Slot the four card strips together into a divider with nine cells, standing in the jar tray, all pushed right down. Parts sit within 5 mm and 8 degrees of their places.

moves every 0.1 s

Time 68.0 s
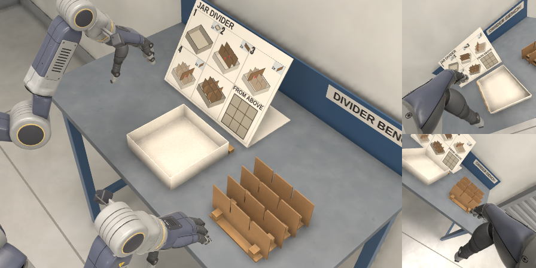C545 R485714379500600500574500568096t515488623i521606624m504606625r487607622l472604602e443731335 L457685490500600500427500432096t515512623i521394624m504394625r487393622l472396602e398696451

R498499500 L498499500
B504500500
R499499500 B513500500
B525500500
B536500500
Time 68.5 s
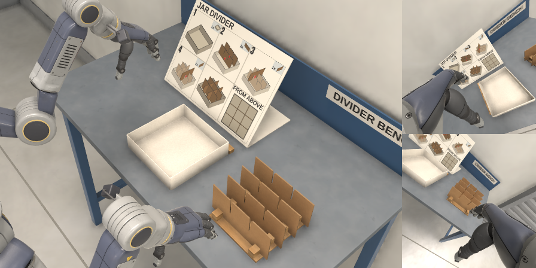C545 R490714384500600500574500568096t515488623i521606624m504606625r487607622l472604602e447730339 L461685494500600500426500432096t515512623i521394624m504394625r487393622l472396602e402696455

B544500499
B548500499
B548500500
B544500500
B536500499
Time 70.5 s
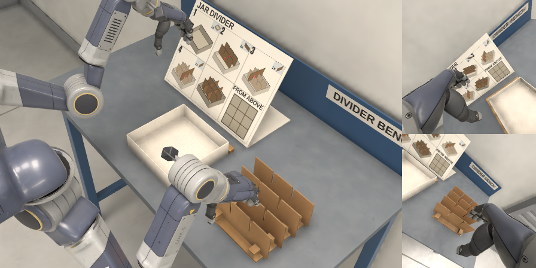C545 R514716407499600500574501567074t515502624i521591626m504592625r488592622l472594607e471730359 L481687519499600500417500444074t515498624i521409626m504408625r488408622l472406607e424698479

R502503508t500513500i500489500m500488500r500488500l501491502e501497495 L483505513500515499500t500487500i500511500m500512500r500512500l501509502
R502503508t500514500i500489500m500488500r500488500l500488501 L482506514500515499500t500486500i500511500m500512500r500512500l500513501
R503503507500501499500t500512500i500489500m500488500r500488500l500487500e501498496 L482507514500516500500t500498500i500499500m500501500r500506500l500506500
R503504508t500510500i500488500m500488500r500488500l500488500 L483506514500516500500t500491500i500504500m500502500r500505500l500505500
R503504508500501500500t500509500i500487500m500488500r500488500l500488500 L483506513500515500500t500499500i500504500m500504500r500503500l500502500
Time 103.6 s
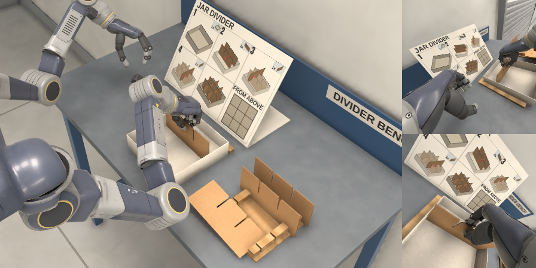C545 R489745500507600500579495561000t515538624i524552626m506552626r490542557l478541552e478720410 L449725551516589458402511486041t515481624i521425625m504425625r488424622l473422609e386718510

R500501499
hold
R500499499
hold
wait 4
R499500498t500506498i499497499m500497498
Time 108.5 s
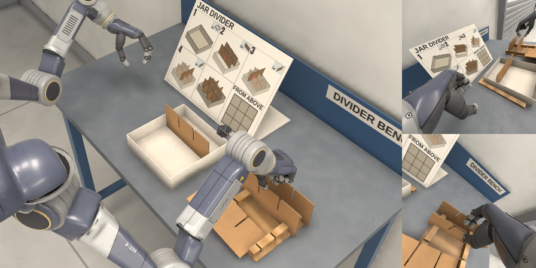C545 R543733438500600500578500563018t515530625i524563625m506563625r490540566l479539559e482722368 L449725551516589458402511486041t515481624i521425625m504425625r488424622l473422609e386718510

R502505496
hold
hold
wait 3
R498499501
hold
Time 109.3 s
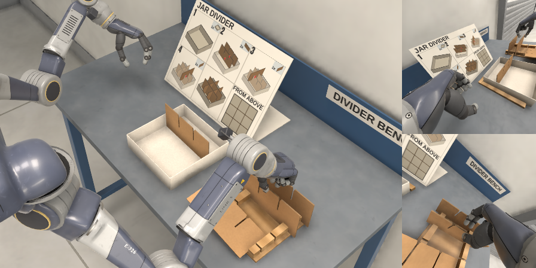C545 R543734437500600500578500563018t515530625i524563625m506563625r490540566l479539559e482723368 L449725551516589458402511486041t515481624i521425625m504425625r488424622l473422609e386718510

R499499500
hold
hold
R500502500
R501506500
R501510501
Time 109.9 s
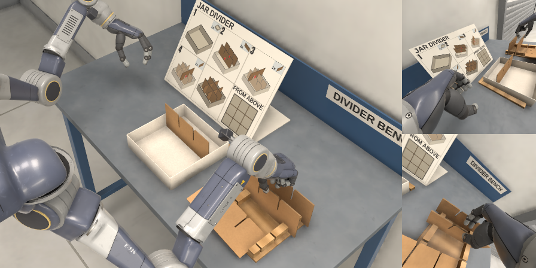C545 R544736437500600500578500563018t515530625i524563625m506563625r490540566l479539559e481723368 L449725551516589458402511486041t515481624i521425625m504425625r488424622l473422609e386718510

R500513501
R499514501
R498514499
R499511499
R499507499
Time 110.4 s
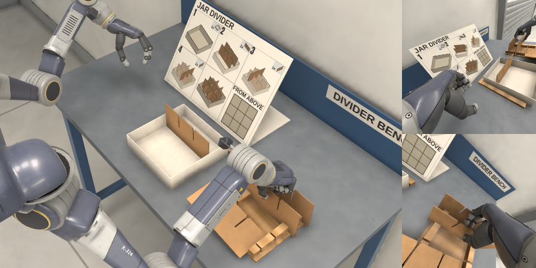C545 R544743438500600500578500563018t515530625i524563625m506563625r490540566l479539559e478726368 L449725551516589458402511486041t515481624i521425625m504425625r488424622l473422609e386718510

R499503499
hold
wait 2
Rt500506500i500495500m500495500
hold
Rt500506500i500494500m500494500
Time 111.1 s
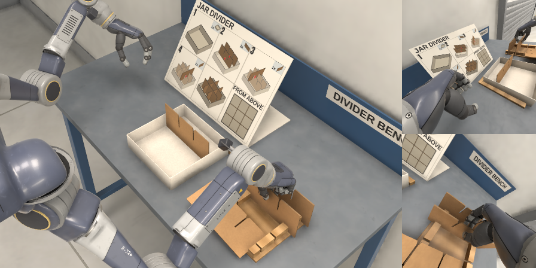C545 R544744438500600500578500563009t515535625i524559626m506559626r490540566l479539559e478727368 L449725551516589458402511486041t515481624i521425625m504425625r488424622l473422609e386718510

Rt500505500i500494500m500494500
Rt500505500i500494500m500494500
Rt500505500i500494500m500494500
Rt500503499i499497499m500499499
Rt501506498m500498498r500500499l500500499
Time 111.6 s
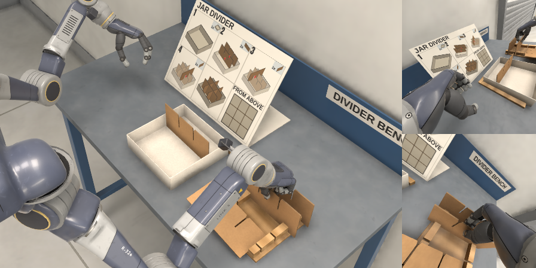C545 R544744438500600500578500563000t515538625i524553626m506554626r490540566l479539559e478727368 L449725551516589458402511486041t515481624i521425625m504425625r488424622l473422609e386718510

Rt501509496i499498498m500497497r500500497l500500497
Rt501508497
Ri499495499m499495499r500500497
Rm499495499r500500497l501501498
Rl501501498
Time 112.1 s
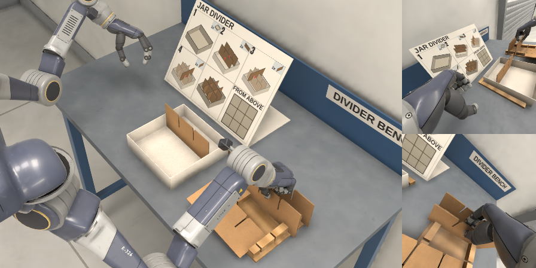C545 R544744438500600500578500563000t515539624i524553626m506553626r491540561l479540556e478727368 L449725551516589458402511486041t515481624i521425625m504425625r488424622l473422609e386718510

Rt501508498m500496498r500500497l500501498
hold
R499497500i499497498r499501498l500500498
R499492500
R499486500
R499480500r500501499l500501499
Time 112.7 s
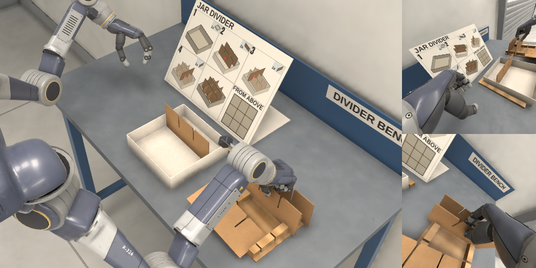C545 R544742438500600500578500563000t515539625i524553625m506553626r490541559l479540553e479726368 L449725551516589458402511486041t515481624i521425625m504425625r488424622l473422609e386718510

R499476500
R499472500e515484501
R497472500
R493475500
R487482501
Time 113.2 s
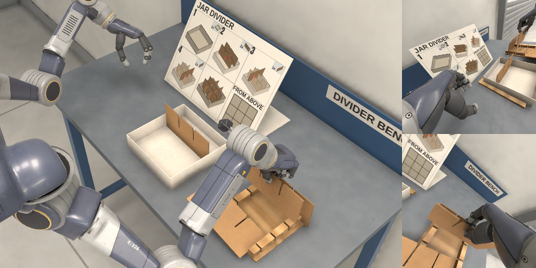C545 R543727438500600500578500563000t515539625i524553625m506553626r490542558l478541552e485719369 L449725551516589458402511486041t515481624i521425625m504425625r488424622l473422609e386718510

R481489501
R476495502500501499500
R473498503
R470499503501501499500
R469499503501500499500
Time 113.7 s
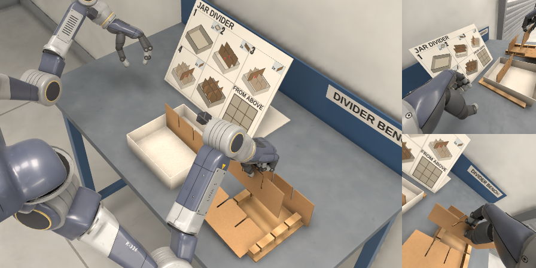C545 R530724440502600500579498562000t515539625i524553625m506553626r490542558l478541552e482723369 L449725551515589458402511486041t515481624i521425625m504425625r488424622l473422609e386718510

R470499503500500499500
R472500505500501499500
R473500508e497504504
R475500513
R476500517500500500500
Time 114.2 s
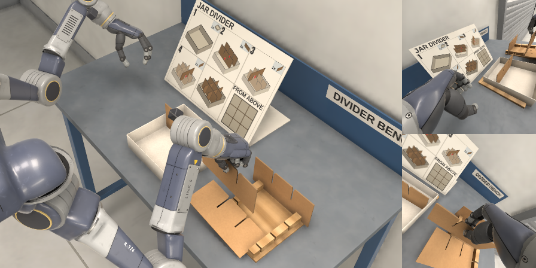C545 R516724444504600501579496561000t515539625i524553625m506553626r490542558l478541552e479726371 L449725551516589458402511486041t515481624i521425625m504425625r488424622l473422609e386718510

R477499520
R478500521
R479501522
R480501522
R480501521e505495516
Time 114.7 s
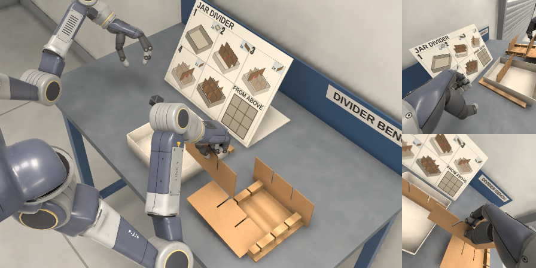C545 R504725456504600501579496561000t515539625i524553625m506553626r490542558l478541552e481726380 L449725551516589458402511486041t515481624i521425625m504425625r488424622l473422609e386718510

R480501521i500497500r500501499
R479501520
R480500520
R480500520
R480500520
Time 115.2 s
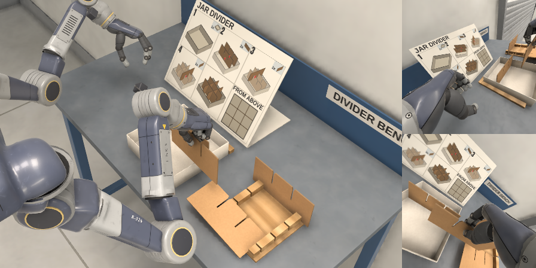C545 R494725468504600501579496561000t515539625i524554626m506553626r490543557l478541552e482723390 L449725551516589458402511486041t515481624i521425625m504425625r488424622l473422609e386718510

R480501521
R481501521
R481500521e501492521
R480500521
R479502521
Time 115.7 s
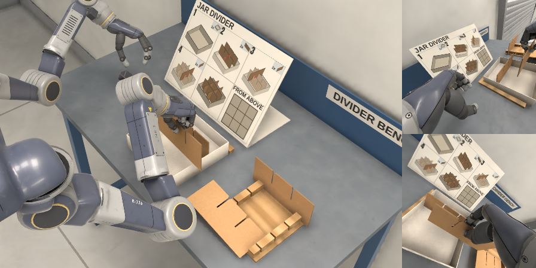C545 R483726480504600501579496561000t515539625i524554626m506553626r490543557l478541552e482720402 L449725551516589458402511486041t515481624i521425625m504425625r488424622l473422609e386718510

R480504519
R484505515
R488505511
R492505507
R496504503
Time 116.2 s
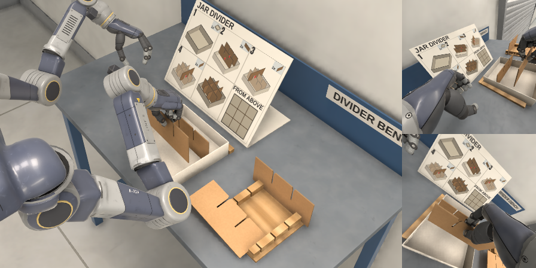C545 R476729488504600501579496561000t515539625i524554626m506553626r490543557l478541552e479720410 L449725551516589458402511486041t515481624i521425625m504425625r488424622l473422609e386718510

hold
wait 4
R500499498
hold
R500500498
hold
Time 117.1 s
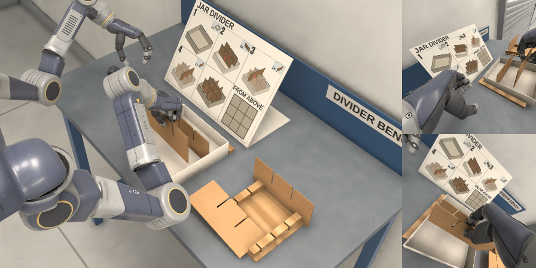C545 R476730488504600501579496561000t515539625i524554626m506553626r490543557l478541552e479720409 L449725551516589458402511486041t515481624i521425625m504425625r488424622l473422609e386718510

hold
R500500499501499499500
R500501498502498499500
R500502498503498500500
R500503498503498500500
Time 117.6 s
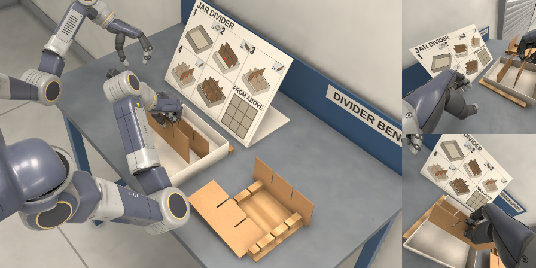C545 R476730488504600504577494563000t515539625i524554626m506553626r490543557l478541552e478721407 L449725551516589458402511486041t515481624i521425625m504425625r488424622l473422609e386718510

R500502498503498500500t500508497i499496498
R500501498502498500500
hold
hold
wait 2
R499500500
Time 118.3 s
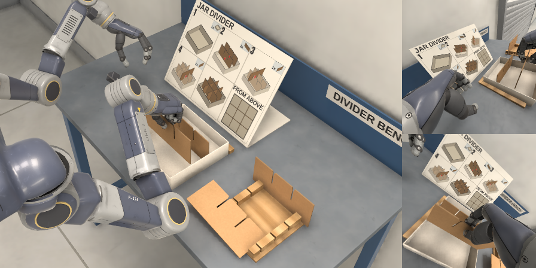C545 R476731488504600506576493564000t515539624i524553625m506553626r490543557l478541552e478723405 L449725551516589458402511486041t515481624i521425625m504425625r488424622l473422609e386718510

hold
R499500500500501500500
R499500499
R499501499500501500500
R500502498
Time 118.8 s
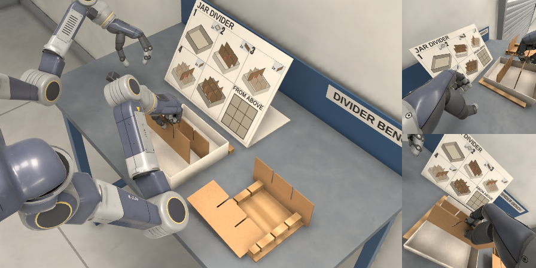C545 R476732488504600506577493563000t515539624i524553625m506553626r490543557l478541552e478723405 L449725551516589458402511486041t515481624i521425625m504425625r488424622l473422609e386718510

R500502498
R500503499
R500503499
R500503499
R499503499e502499498
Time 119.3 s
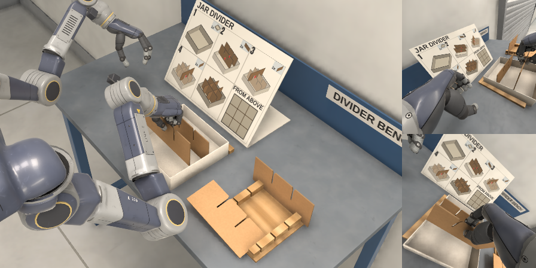C545 R476734488504600506577493563000t515539624i524553625m506553626r490543557l478541552e477724405 L449725551516589458402511486041t515481624i521425625m504425625r488424622l473422609e386718510

R499503499
R500502499
R500502499
R500501499
R500501499
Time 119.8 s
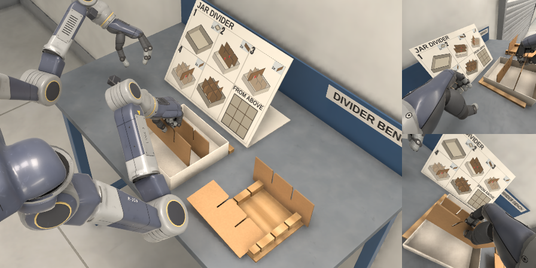C545 R476735488504600506577493563000t515539624i524553625m506553626r490543557l478541552e477724404 L449725551516589458402511486041t515481624i521425625m504425625r488424622l473422609e386718510

hold
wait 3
R499499498
R499498498500501499500
R500498498
R499497498499501499500
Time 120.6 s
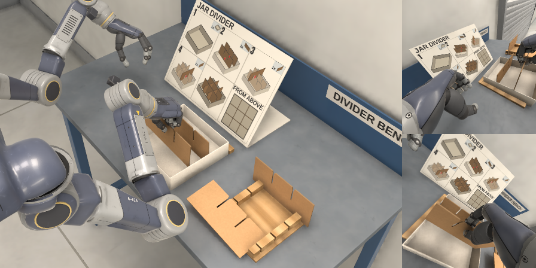C545 R476735488505600506577492563000t515539624i524553625m506553626r490543557l478541552e477724404 L449725551516589458402511486041t515481624i521425625m504425625r488424622l473422609e386718510

R499497498499502499500
R499497498
R500497498499501499500
R501497498
R501498498498500499500
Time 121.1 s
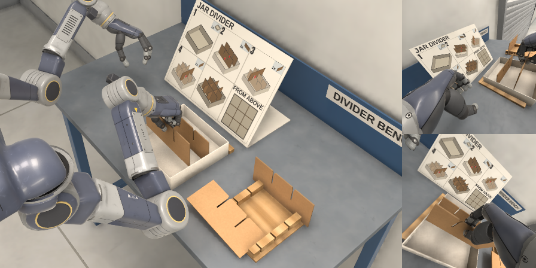C545 R476733488507600504579492561000t515539624i524553625m506553626r490543557l478541552e478723406 L449725551516589458402511486041t515481624i521425625m504425625r488424622l473422609e386718510

R501498498498500498500
hold
R500501499499500499500t501508498i499497499m499495498
R500502500498500499500
R499502500
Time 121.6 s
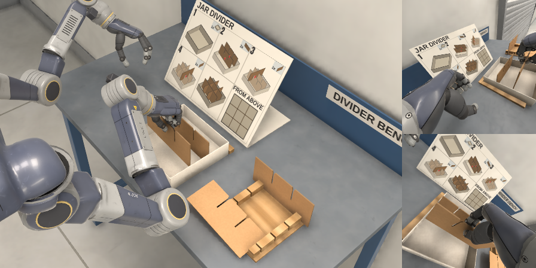C545 R476733488509600501579492561000t515539624i524553625m506553626r490543557l478541552e478722407 L449725551516589458402511486041t515481624i521425625m504425625r488424622l473422609e386718510

R499502499499500499500
R499502499
R499501499500500499500
hold
hold
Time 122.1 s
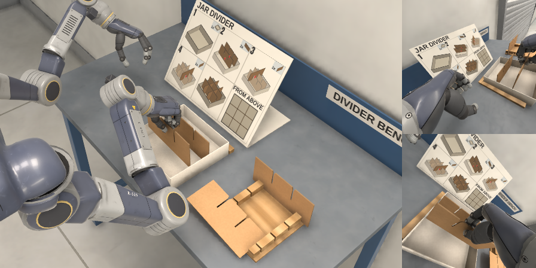C545 R476734488511599500578492561000t515539625i524553625m506553626r490543557l478541552e478722407 L449725551516589458402511486041t515481624i521425625m504425625r488424622l473422609e386718510

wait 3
R500501499499500500500
R499502499
R499504499
R499505499500500501500
R500505499499499501500
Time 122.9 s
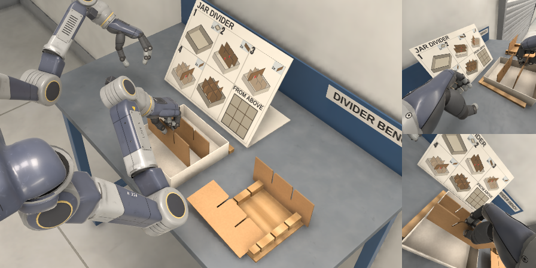C545 R476736488510599499578493562000t515539625i524553625m506553626r490543557l478541552e477722407 L449725551516589458402511486041t515481624i521425625m504425625r488424622l473422609e386718510

R500505499
R499505499
R499505499
R499505499
R500505498
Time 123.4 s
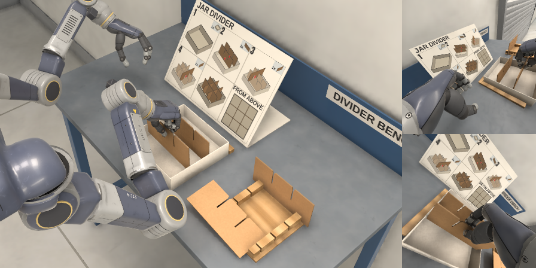C545 R476739488510600498578494562000t515539625i524553626m506553626r490543557l478541552e476724406 L449725551516589458402511486041t515481624i521425625m504425625r488424622l473422609e386718510

R500505498
R500504499
R500504499
R500505499
R499504499
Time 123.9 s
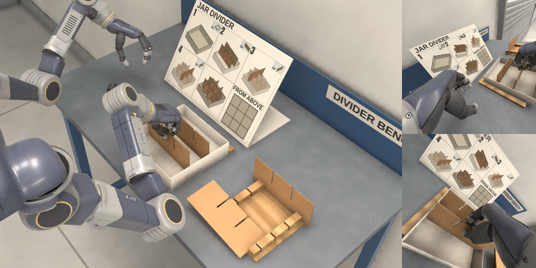C545 R476742488510600498578493562000t515539625i524553626m506553626r490543557l478541552e476725405 L449725551516589458402511486041t515481624i521425625m504425625r488424622l473422609e386718510

R499503498
hold
R500500499
hold
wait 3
R499500499
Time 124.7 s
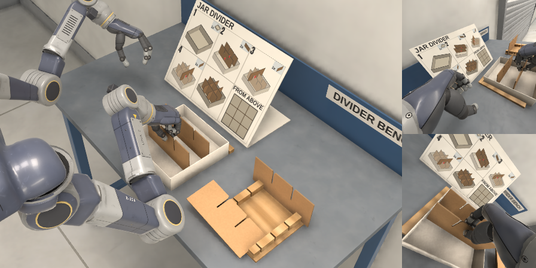C545 R476743488510600498578494562000t515539625i524553626m506553626r490543557l478541552e475725405 L449725551516589458402511486041t515481624i521425625m504425625r488424622l473422609e386718510

R500500499501499500500
R500501499
R500501499
R499501499
R499501499
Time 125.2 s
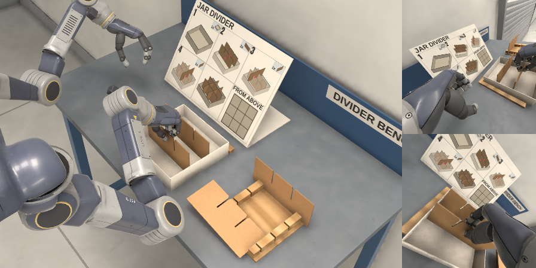C545 R476744488510600499577493563000t515539625i524553626m506553626r490543557l478541552e475726404 L449725551516589458402511486041t515481624i521425625m504425625r488424622l473422609e386718510

R500501498
R500501498
R500501499
hold
R500501499
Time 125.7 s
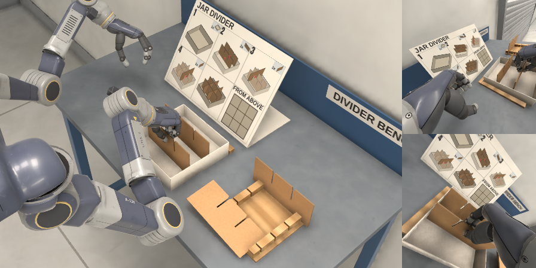C545 R476745488510600499577493563000t515539625i524553626m506553626r490543557l478541552e475726403 L449725551516589458402511486041t515481624i521425625m504425625r488424622l473422609e386718510

hold
R500501499
hold
R500501499
R500499499
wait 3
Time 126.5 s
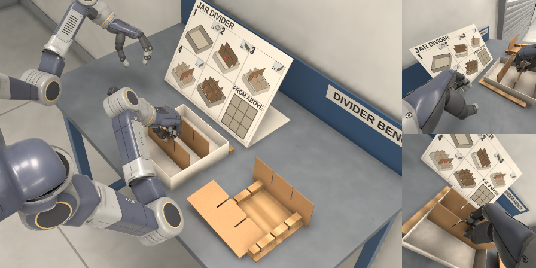C545 R476745488510600499577493563000t515539625i524553626m506553626r490543557l478541552e475726403 L449725551516589458402511486041t515481624i521425625m504425625r488424622l473422609e386718510

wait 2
R499500499t500504499i499498500m500498499
Rt500501500i500499500m500499500
Rt500498500i500502500m500502500
Rt500497500i500504500m500503500
Rt500496500i500506500m500504500
Ri500504500m500504500
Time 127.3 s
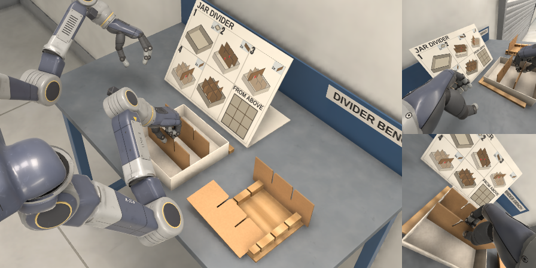C545 R476745488510600499577493563005t514536625i524557626m506556626r490543557l478541552e475726403 L449725551516589458402511486041t515481624i521425625m504425625r488424622l473422609e386718510

Rt500499500r500500503l500498502
Rr500500504l500498503
Rr500499503l500499502
Rm501500499r500497504l500500502
Rr500498505
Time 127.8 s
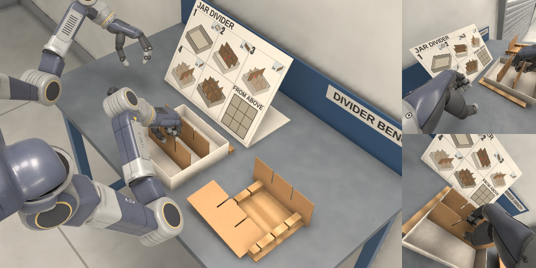C545 R476745488510600499577493563009t514535625i524559626m506559626r490541561l478540555e475726403 L449725551516589458402511486041t515481624i521425625m504425625r488424622l473422609e386718510

R499499498r500498503l500500502
Rr500500502
Rr500500502l501500502
hold
Rl500500502
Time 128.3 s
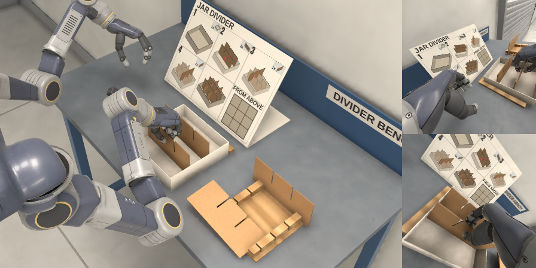C545 R475745488510600499577493563009t514535625i524559626m507558625r490540566l479540558e475727403 L449725551516589458402511486041t515481624i521425625m504425625r488424622l473422609e386718510

Rl500500502
hold
hold
hold
hold
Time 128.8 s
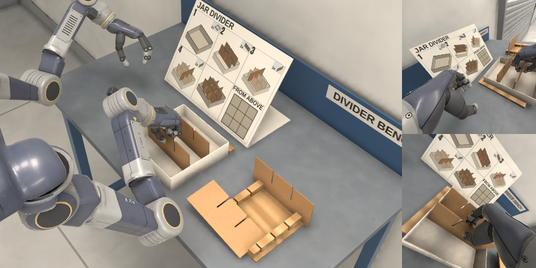C545 R475745488510600499577493563009t514535625i524559626m507558625r490540566l478540560e475727403 L449725551516589458402511486041t515481624i521425625m504425625r488424622l473422609e386718510

hold
hold
R500493499t501496499i500504499m500505500
R500484498
R500474498i500504500
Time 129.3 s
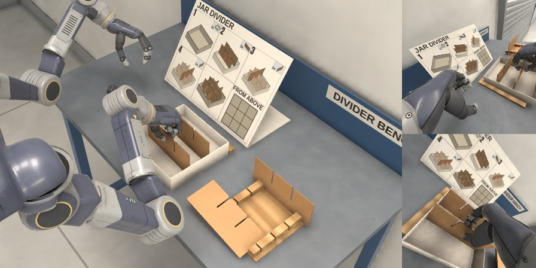C545 R476742488510600499577493563014t515532624i524561625m507562625r490540566l478540560e475725404 L449725551516589458402511486041t515481624i521425625m504425625r488424622l473422609e386718510

R501468498t500498500
R508470495500500501500
R516476490
R527486484500500501500e512495485
R536495479500500501500
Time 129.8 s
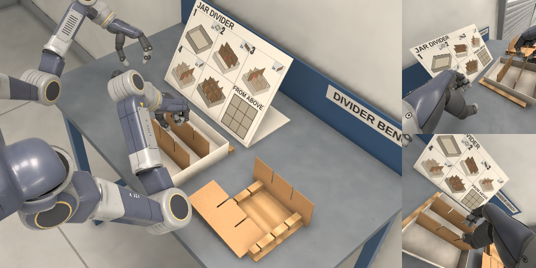C545 R482729484508600499577494563018t515530624i524563625m507563625r490540566l478540560e480720405 L449725551516589458402511486041t515481624i521425625m504425625r488424622l473422609e386718510

R539499477500500502500
R539501477
R539500478501500501500
R539500478501500501500e506500476
R538499478500500501500
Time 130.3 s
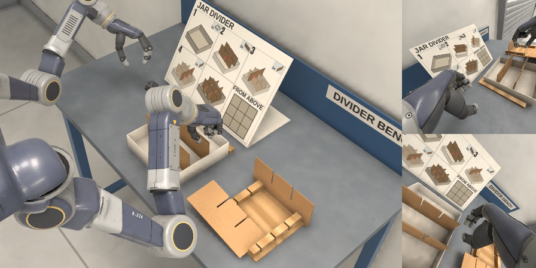C545 R504729472505600500578496563018t515530624i524563625m507563625r490540566l478540560e483722390 L449725551516589458402511486041t515481624i521425625m504425625r488424622l473422609e386718510

R538499478500500501500
R538499478500500502500
R538499478
R538498478500500501500
R538498479500500501500e507492486
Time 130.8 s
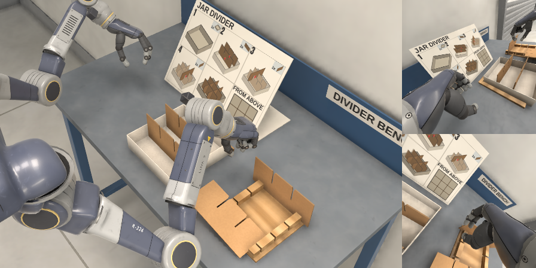C545 R525729461502600499577499563018t515530624i524563625m507563625r490540566l478540560e485721381 L449725551516589458402511486041t515481624i521425625m504425625r488424622l473422609e386718510

R539498479501500501500
R538500479501500501500
R537500479500500501500
R536502479500500501500
R530507482
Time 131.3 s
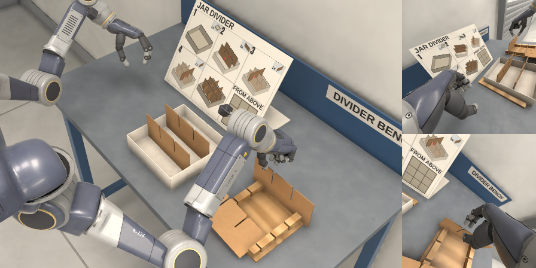C545 R546729449500600500577500563018t515530624i524563625m507563625r490540566l478540560e488717376 L449725551516589458402511486041t515481624i521425625m504425625r488424622l473422609e386718510

R523513486
R515513491
R508510495
R503505498
hold
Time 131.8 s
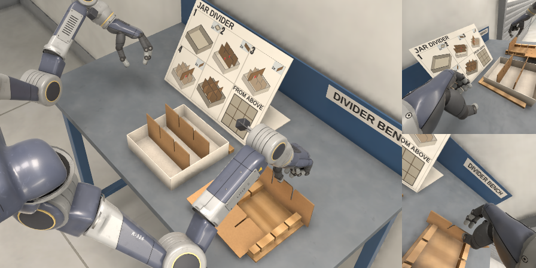C545 R554735445500600500577500563018t515530624i524563625m507563625r490540566l478540560e488717375 L449725551516589458402511486041t515481624i521425625m504425625r488424622l473422609e386718510

hold
hold
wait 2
R498499501
hold
hold
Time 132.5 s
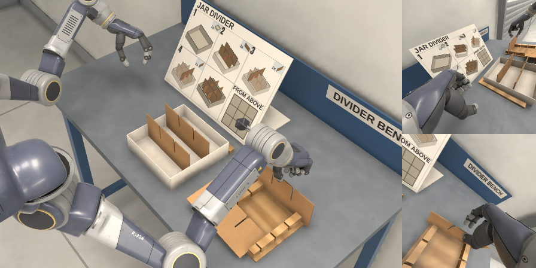C545 R553735445500600500577500563018t515530624i524563625m507563625r490540566l478540560e488717375 L449725551516589458402511486041t515481624i521425625m504425625r488424622l473422609e386718510

hold
R499502500
R499505501e501498500
R499510501
R500512500
R499514500
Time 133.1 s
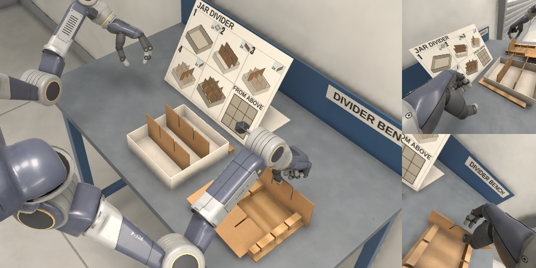C545 R554739446500600500577500563018t515530624i524563625m507563625r490540566l478540560e487718375 L449725551516589458402511486041t515481624i521425625m504425625r488424622l473422609e386718510

R499514500
R499512500
R499508499
hold
hold
